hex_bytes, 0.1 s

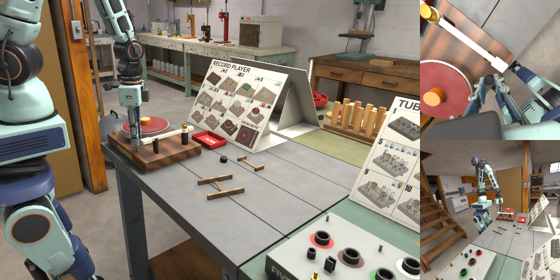R -240 401 925, -1 100 0, 1 0 -100, 23. Base. Camera 487, 0 40 92, 100 0 0

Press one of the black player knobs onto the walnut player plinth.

8017F583C800800800FFF800800800
